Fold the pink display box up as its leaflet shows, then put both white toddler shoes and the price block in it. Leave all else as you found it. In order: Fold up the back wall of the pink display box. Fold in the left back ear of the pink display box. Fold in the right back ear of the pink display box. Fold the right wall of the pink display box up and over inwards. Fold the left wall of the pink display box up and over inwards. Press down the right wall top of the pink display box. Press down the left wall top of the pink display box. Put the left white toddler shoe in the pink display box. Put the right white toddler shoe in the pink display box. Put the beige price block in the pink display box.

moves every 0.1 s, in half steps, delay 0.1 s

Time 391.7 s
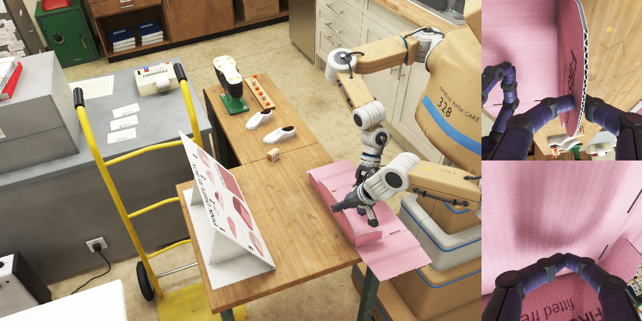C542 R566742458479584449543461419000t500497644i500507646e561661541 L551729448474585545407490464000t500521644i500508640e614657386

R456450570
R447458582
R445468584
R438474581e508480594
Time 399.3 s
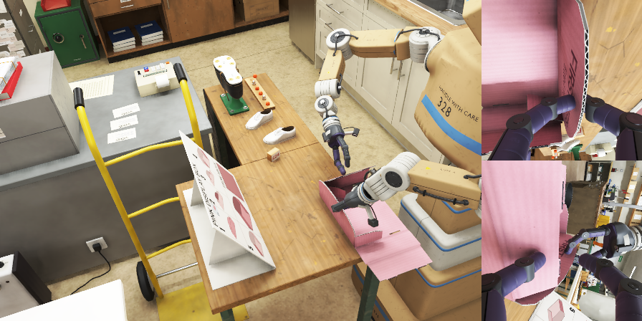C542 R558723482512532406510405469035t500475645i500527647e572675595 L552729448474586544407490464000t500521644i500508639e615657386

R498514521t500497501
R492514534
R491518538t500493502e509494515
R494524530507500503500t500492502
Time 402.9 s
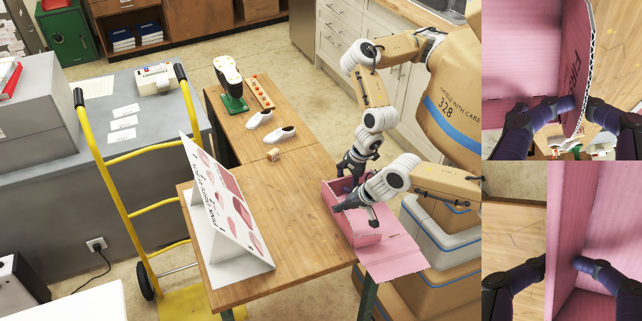C542 R557743485478597510531516406017t500487644i500520641e567647525 L552730447474585545407490464000t500521644i500508639e614657386

R494512513471500489500
R494510511472500491500
R496510509472500491500t500519490i500471488
R498508509469500490500i500469487
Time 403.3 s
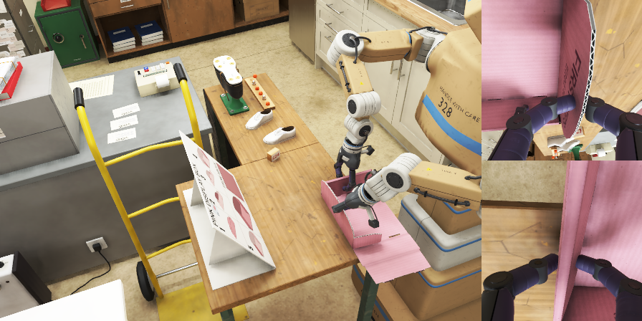C542 R557744486485598488531493405014t500492641i500522643e561649543 L552730447474586545407490464000t500521644i500508639e615657386

R498506509471500489500
R497506507482500493500t500515493i500468485
hold
Rt500513494i500466483
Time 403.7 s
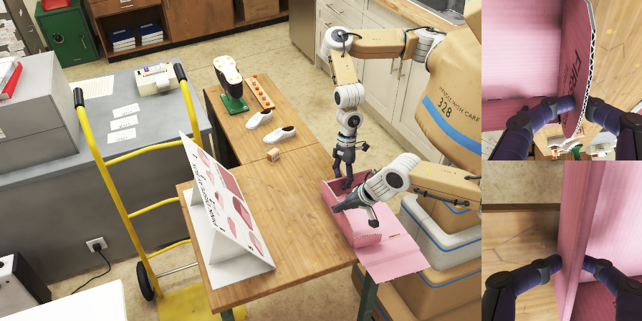C542 R557744487491596472531476408013t500494641i500524644e560652554 L552730447474586544407490464000t500521644i500508639e615657386

hold
hold
R498504502485500495500e499510537
R499504504469500490500
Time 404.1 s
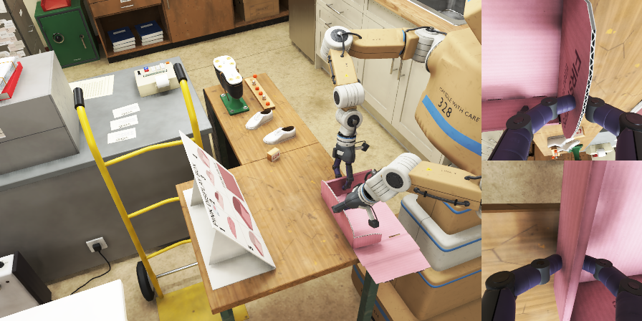C542 R557744487492595468530472409013t500494641i500523644e560652557 L552730447474585545407490464000t500521644i500508639e615657386

R497504507463502489500
R497502507466502490500
R499500504478500494500t500511495i500465481
R498498502489500496500
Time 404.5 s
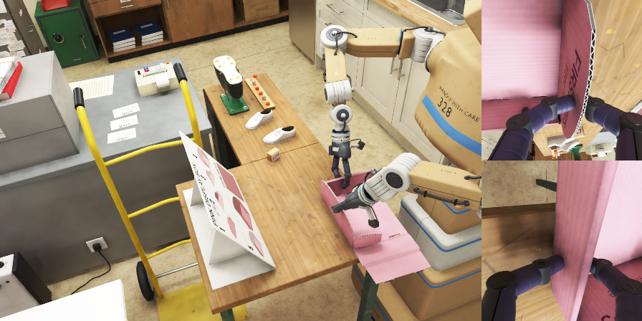C542 R556745487498586449528452417012t500496640i500524645e561659572 L552730447474586544407490464000t500521644i500508639e615657385

Rt500509497i500463480
R500498500
hold
hold
R500498502485500495500
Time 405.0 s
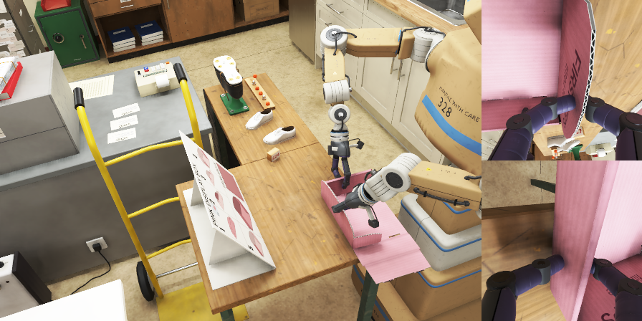C542 R556745487498586448527451417012t500495640i500524645e561660573 L552730447474586544407490464000t500521644i500508639e615657386

R499498504474500491500
R499498504468500490500
R499498504472500491500
R498496502480502494500t500509497i500462478
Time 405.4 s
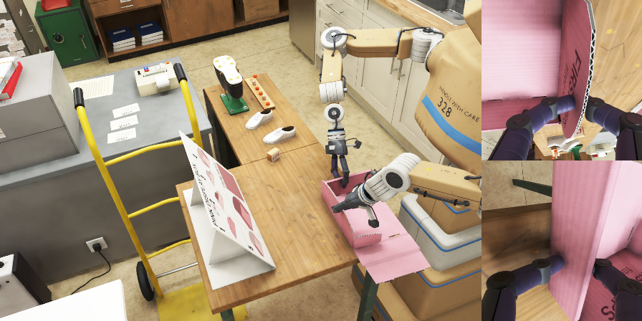C542 R556745488504574433524434428014t500495641i500525646e564666582 L552730447474586544407490464000t500521644i500508639e615657385

R500496500489502498500
R500496500
Ri500464478
hold
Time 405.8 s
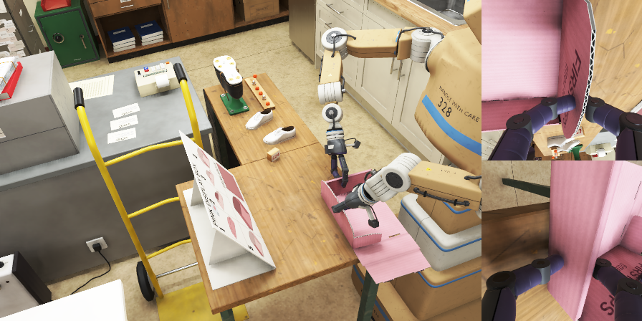C542 R556745488504573432523433429013t500494641i500524646e565667584 L552730447474586544407490464000t500521644i500508639e615657386

Rt500509497i500463477
Rt500507498i500470485
R500498500t500502499i500489496
Rt500499500i500501500
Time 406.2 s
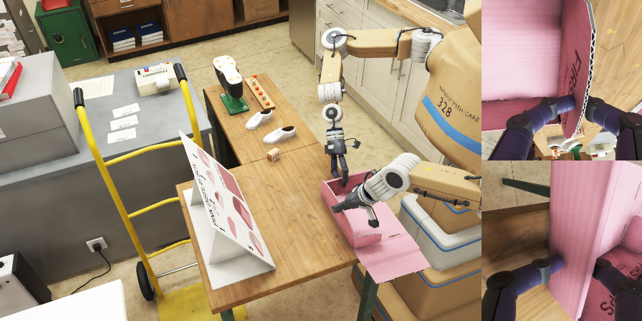C542 R556745488504573432523433429014t500494641i500524647e565667584 L552730447474586544407490464000t500521644i500508639e615657386

Rt500497501i500503500
Rt500494501i500505500
Rt500483503i500503499
Rt500479504
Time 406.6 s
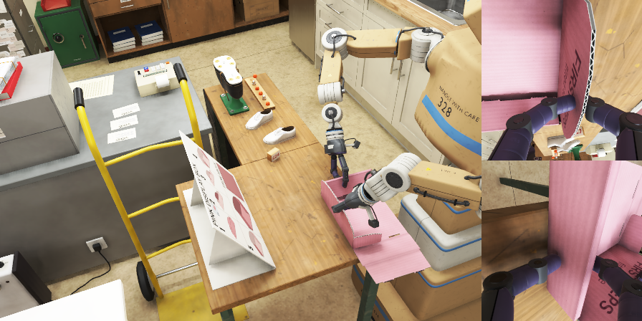C542 R556744487504572431523432430031t500486642i500534647e565667584 L552730447474586544407490464000t500521644i500508639e615657386

R502500502t500485504
R504498499502500500500t500498502
R505494495515500503500t500508499i500488498
R506488491528500509500t500512497i500482496
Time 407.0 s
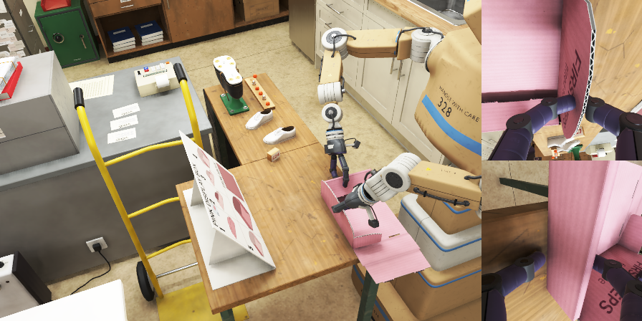C542 R556744487502576436524437426037t500479645i500532646e564666582 L552730447474586544407490464000t500521644i500508639e615657385

R508484488535500512500t500511497i500481496
R506484489535500512500t500489502i500499501e479446421
R506484489535498512500t500485503e483442410 Le495506507
R506486489537498511500t500485502i500505502
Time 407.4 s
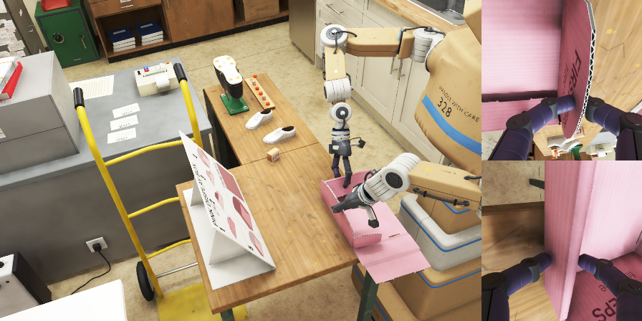C542 R557741485497588453528456415037t500474646i500528646e560655567 L552730447474586544407490464000t500521644i500508639e615657386

R506498491537500513500t500496500
R504510491535502514500
R505514493531500510500t500502500
R503508495524500508500t500505500
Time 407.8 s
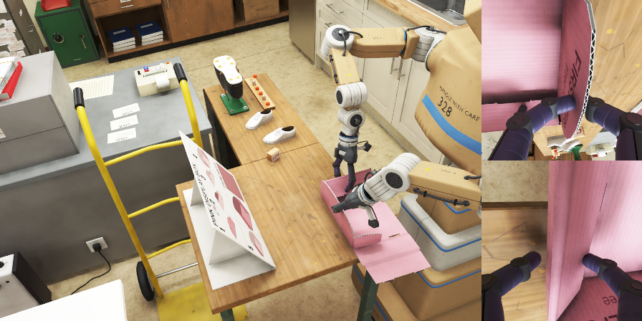C542 R557743484488597478531483407044t500470646i500531647e560649548 L552730447474586545407490464000t500521644i500508639e615657386

R502506502524500508500t500506499i500490498
R501508504529500511500t500504499
R501506504533500512500t500504499i500489498
R501504504532500510500t500503499i500490498
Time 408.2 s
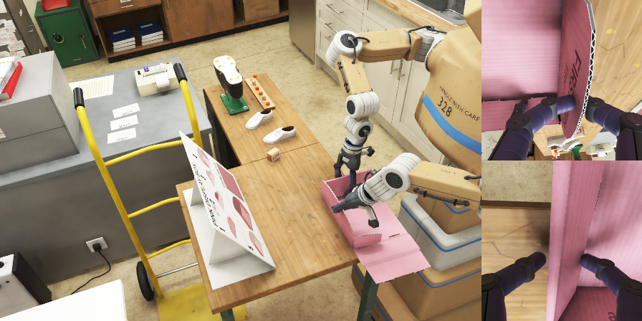C542 R557745484482598499532505405033t500476645i500525646e564648533 L552730447474586545407490464000t500521644i500508639e615657386

R501502506532500510500t500503499i500491498
R501500506531500510500t500503500i500492498
R499498504520500508500
R499498506509500506500t500502500i500492498
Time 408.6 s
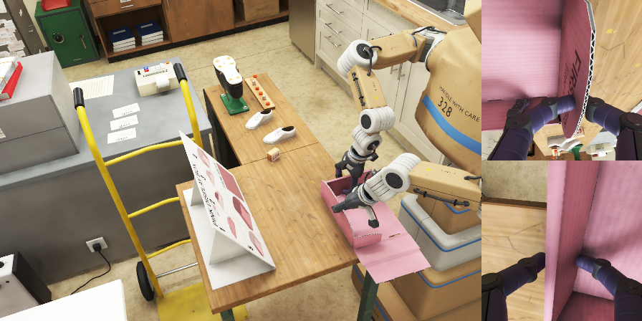C542 R557745485477596515531522407027t500479645i500523646e570648518 L552730447474585545407490464000t500521644i500508639e615657386

R500498508505500503500t500502500
R497498507500500500500
R498500509487500494500
R498500511476500492500i500491498
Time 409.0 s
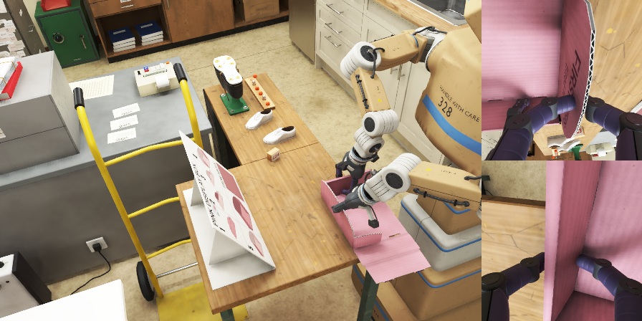C542 R557745485477596514531521407026t500481645i500523646e569648520 L552730447474585545407490464000t500521644i500508639e614657386

R498498511469500490500e464494578
R498498509468500490500
R498496509467500488500
R498496511467500488500t500502499i500489497
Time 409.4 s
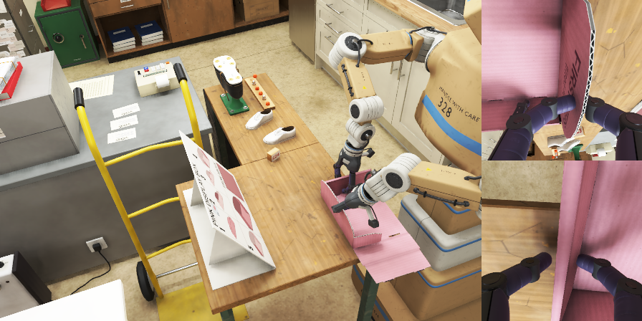C542 R557745486484598492532498405025t500481645i500523646e563648537 L552730447474585545407490464000t500521644i500508639e615657386

R498498511465500488500t500503499i500488497
R500498508468500490500t500503499i500486496
R499496506478500494500t500503499i500485495
Rt500504499i500484495
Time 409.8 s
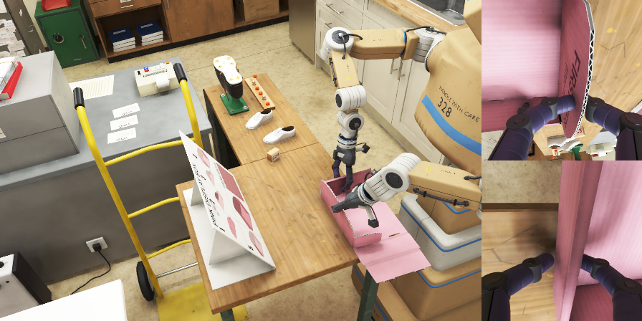C542 R556745487490596473531477408020t500484643i500521646e560652553 L552730448474585545407490464000t500521644i500508639e615657386

Rt500505499i500483494
Rt500505499i500482494
Rt500505498i500481493
Rt500506498i500480492
Rt500507497i500478491
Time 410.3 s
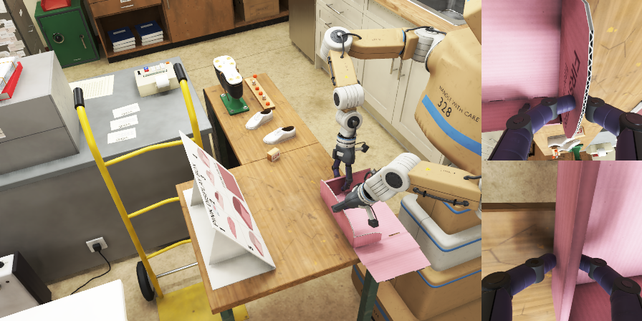C542 R556745486490595472531476408015t500487643i500519646e560652554 L552730448474585545407490464000t500521644i500508639e615657386

Rt500508497i500477491
Rt500509497i500476490
Rt500509496i500475489
R501498506498502498500t500510496i500474488
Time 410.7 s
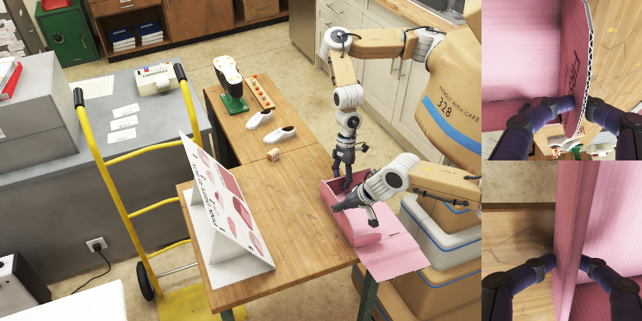C542 R556745486490595472531476408014t500487643i500518646e560652554 L552730448474585545407490464000t500521644i500508639e615657386

R501498506485502495500t500511495i500473487
R500498508472500491500i500472487
R500496510463500489500t500512495i500471486
R500496508465500488500t500512495i500469485e512536581
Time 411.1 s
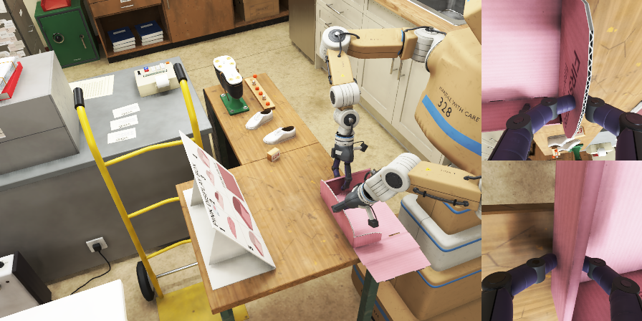C542 R556745487494592460529463412013t500489643i500518647e560657566 L552730448474585545407490464000t500521644i500508639e615657386

R499494506476500492500i500468483e509520555
R501494504t500512495i500466482
Rt500513494i500466481
Ri500465480
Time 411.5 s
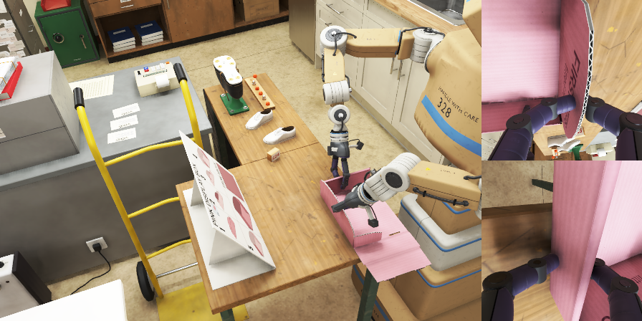C542 R556745487498586449527451417011t500490642i500517647e561659572 L552730448474586545407490464000t500521644i500508639e615657386

Rt500514493i500465479
Ri500464479
Rt500515492i500463477
hold
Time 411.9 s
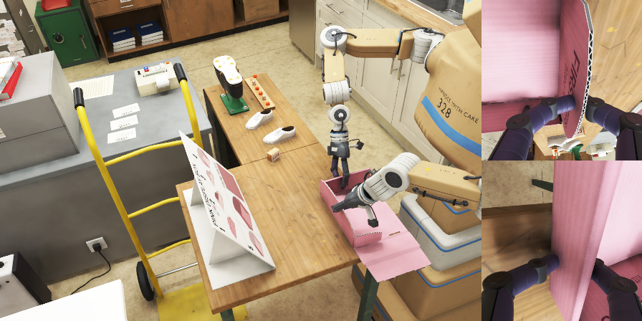C542 R556745487498586449527451417010t500490642i500516647e561659572 L552730448474586545407490464000t500521644i500508639e615657386

Rt500516492i500462476
hold
hold
hold
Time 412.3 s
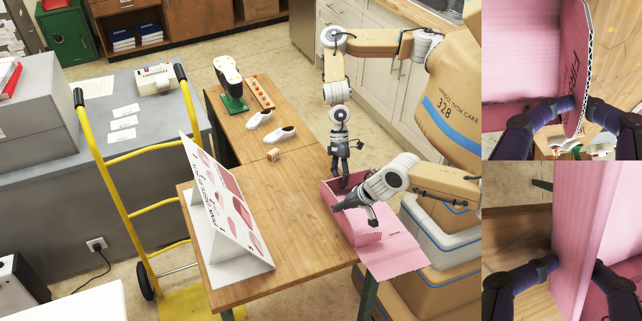C542 R556745487498586449527451417008t500490642i500515646e561659572 L552730448474586545407490464000t500521644i500508639e615657386

hold
R500494502485500495500
R501494504472500491500
R501494504468500490500t500519491i500464477
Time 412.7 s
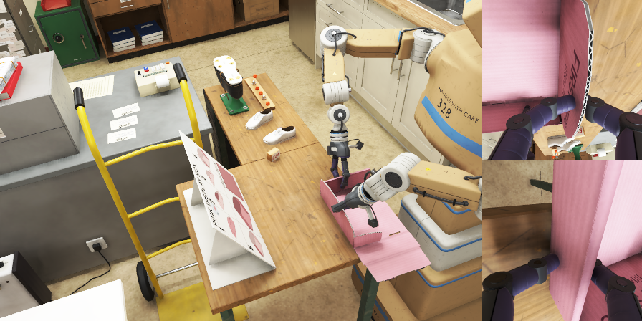C542 R556745487501583444526446420004t500491642i500511645e562663577 L552730448474585545407490464000t500521644i500508639e615657386

R499492504470502492500
R500492502479502496500
Ri500462475
hold
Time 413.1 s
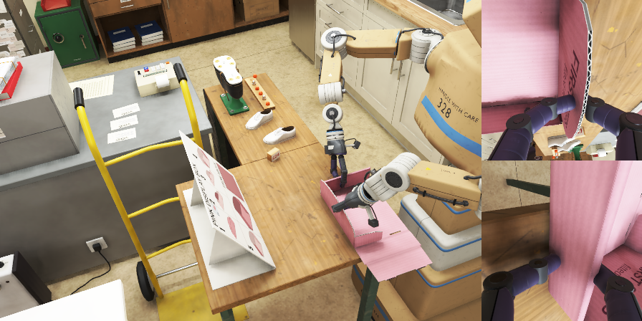C542 R556745488503575434524436427006t500491642i500513646e564666583 L552730448474586545407490464000t500521644i500508639e615657386

R502492498489500496500
hold
hold
R502494498500500502500
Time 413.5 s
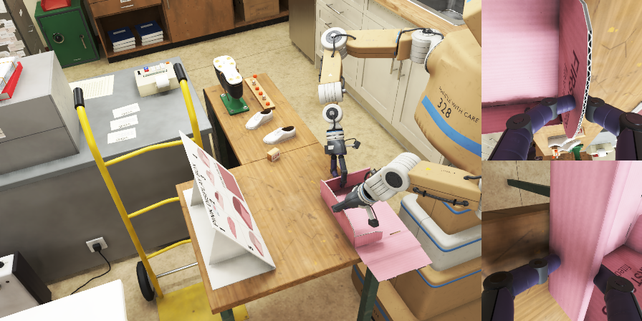C542 R556745488503576435524436427006t500491642i500513646e564666582 L552730448474586545407490464000t500521644i500508639e614657386

R503494495516500507500
R503496493522500508500
R503498493526500509500e484468440
R503500493529500511500
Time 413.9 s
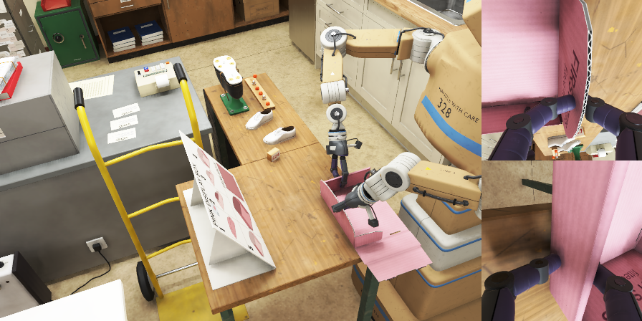C542 R556745488500584447527449419004t500492642i500512646e561660573 L552730448474586545407490464000t500521644i500508639e614657386

R503500493531500510500
R503502493531502510500
R503504493533500512500
R503506495533500512500
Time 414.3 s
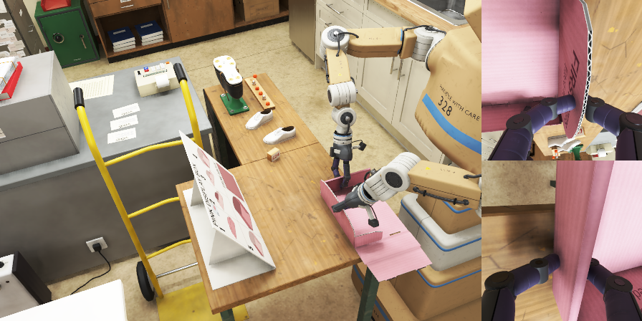C542 R556746487492594467530471409003t500491642i500510645e559653556 L552730448474586545407490464000t500521644i500508639e614657386

R503508495532500510500t500519490i500466477e510478406
R503510495535500512500
R503512495533500512500t500519490i500467479
R502514498526500509500
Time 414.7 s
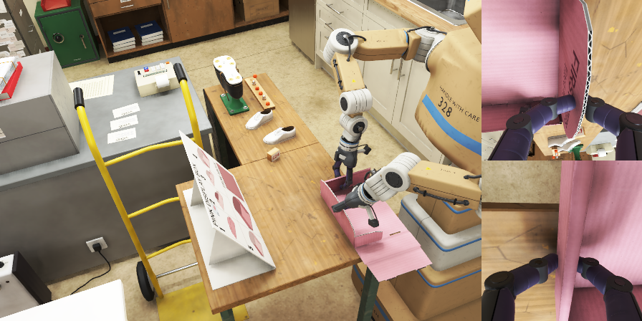C542 R556746487484598490531496405003t500490643i500509643e563649537 L552730448474586545407490464000t500521644i500508639e614657386

R502514500517500505500t500515493i500476487
R500506502506500501500t500506498i500491497
R501498504496500499500t500499500i500501501
R501498504t500498500i500503501
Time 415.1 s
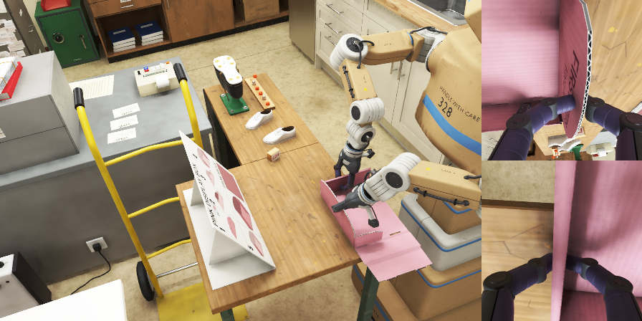C542 R556746487482598499531505405004t500488644i500509643e564648532 L552730448474585545407490464000t500521644i500508639e614657386

R500498502t500496499i500505500
Rt500486501i500514501
R502498502t500487502i500517502 L506510499t500482493i500518487
Ri500512502 L506504499t500494498i500507496
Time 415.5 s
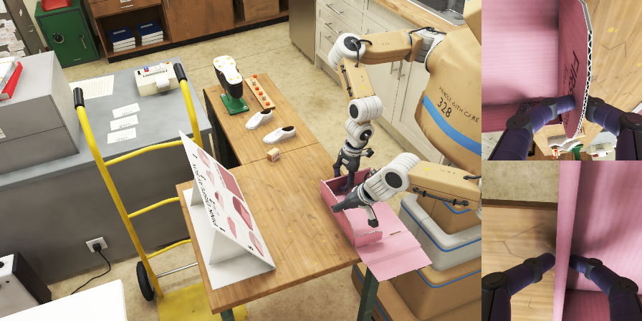C542 R556746487482598498531504405024t500479644i500519645e564648533 L552730448474586545407490464000t500521644i500508639e614657386

Ri500505501 L506496499t500501500i500499500
Ri500501501 L504494497t500503500i500497500
R502492502t500499501 L502496498t500504500i500495501
R503466504496500499500 L500496500t500518501i500466505
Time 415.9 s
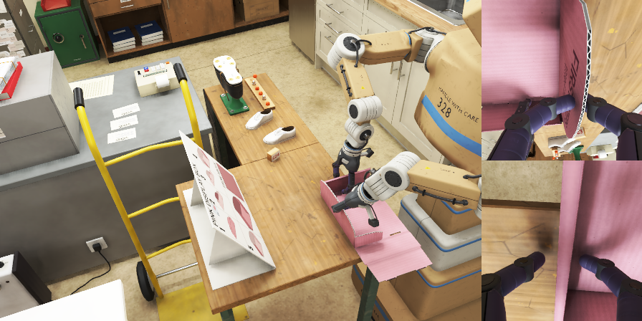C542 R556746487482598498531503405037t500473646i500527646e564648533 L552729447475586544407491464001t500524644i500506640e614656386

R503436504491500498500 L498498500t500516501i500464506
R502412502487500496500 Lt500508501i500472504
R503406495483498495500t500507500i500494500e504446550 L498498500t500497501i500487502
R512434477475496499500t500513500i500488500 Lt500493500
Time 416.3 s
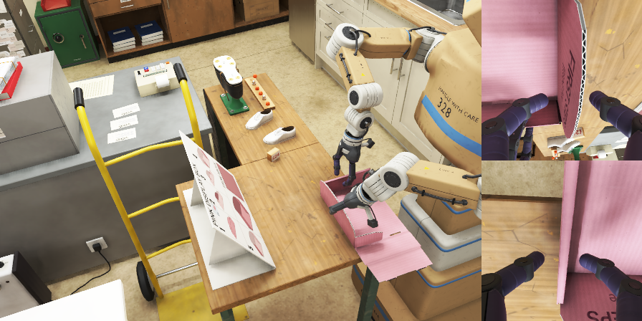C542 R556732487483598490532496405038t500473646i500527647e564638543 L551729447475586544407491464049t500538646i500473646e614656387

R522470457470492504500t500506500i500495500 L500494498500498500500t500494500
R528502444467490506500t500506500i500495500 L504472489504494497500t500497500
R529520437467490506500t500506500i500495500 L510446478507488493500i500499500
R532542433471492508500 L518440468510480488500
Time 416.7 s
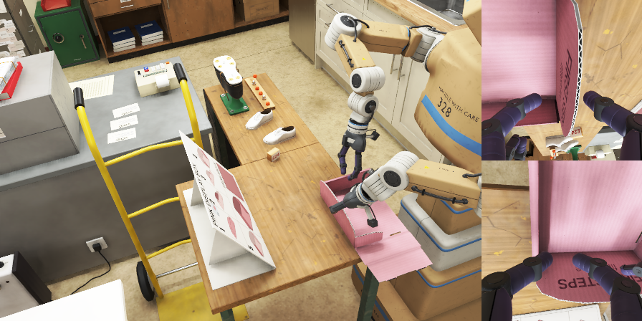C542 R560727477482593468537477410019t500483646i500519647e562641547 L551726445475586545408493461045t500532646i500470646e616654384

R534560432473494507500t500505500i500494500 L528448464513476485500
R531562437476494505500i500494500 L537470462515474485500
R525556450482496503500t500502499i500498499e499562476 L542490463515472483500
R517554470491498504500t500505498i500493497 L544502465515470483500
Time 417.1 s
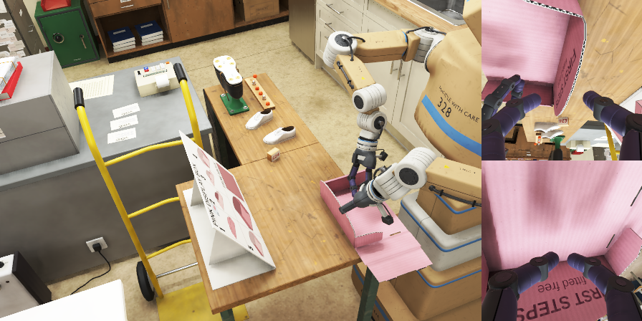C542 R566738462480586452543463417006t500490646i500512647e561655541 L557717438475584549417507445046t500532646i500469646e623653375

R510548486494498503500t500505500i500495500 L544504465515472483500
R504536497i500497501 L545506467515474483500
R500526502t500502501i500498501 L545506467517472482500
R503518504i500499500 L545506467515472483500
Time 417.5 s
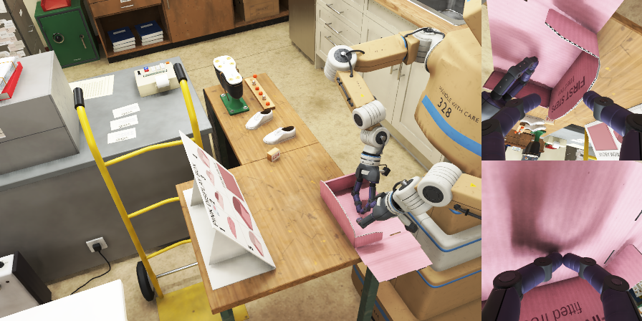C542 R567747459479584449544461419000t500496645i500509647e561662539 L566719430474581552432523431046t500532646i500469646e633658365

R505520503t500505498i500487495 L545506467515472483500
Rt500512493i500473485 L543506467515472485500
Rt500519487i500460473 L542506465517472484500t500496500i500504500
Rt500520486i500458470 L545508467517474482500t500493498i500509498
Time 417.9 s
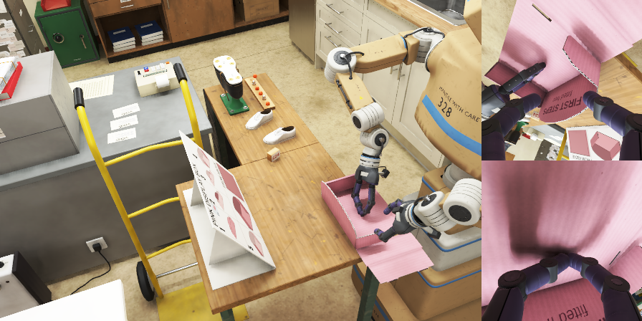C542 R567748459479583448544461419000t500501643i500511647e561663540 L575720423472578556451538421046t500531646i500469646e645662358

R503512504i500458471 L547510469515472483500t500497500i500503500
Rt500519487i500459472 L546518473515472483500t500493499i500510498
L546526475515472483500t500501501i500498501
L548532476515472483500
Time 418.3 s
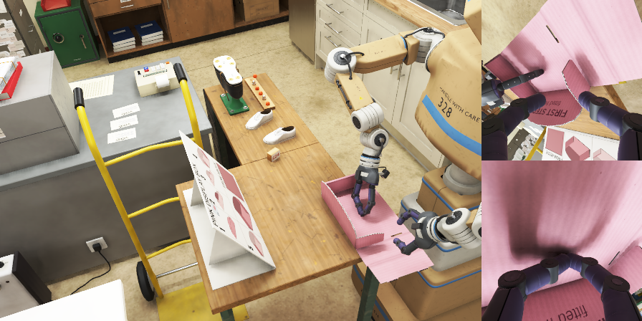C542 R567748459479583448544460419000t500502642i500510647e561663540 L584724416470575559474553419030t500524645i500477645e658666353

L550532476515472485500
L551534478515472485500
L551536478515472483500
L549536478515472483500
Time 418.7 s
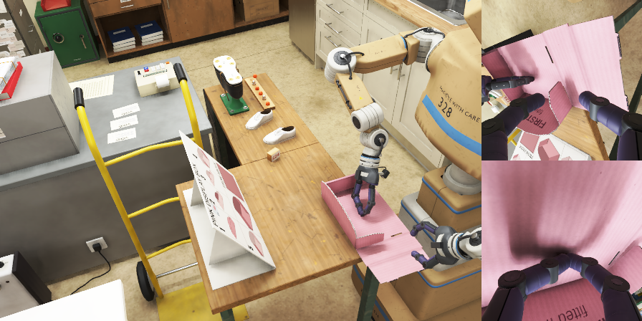C542 R567748459479583448544460419000t500502642i500510647e561663540 L595731410466572560498563422037t500527646i500473646e671668351

L547538479515472485500
R503512506504500499500 L540548486514478487500
L531558494510482490500
L517558503505490495500
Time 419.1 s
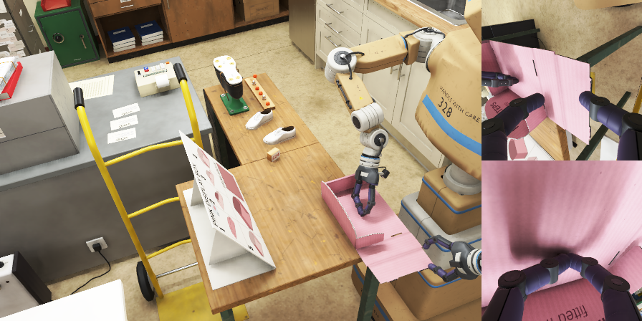C542 R567748459479583448544460419000t500502642i500510647e561663540 L604741406463570561519570431037t500527646i500473646e680670351

L505548507
L499524506
L501508504
L500498502
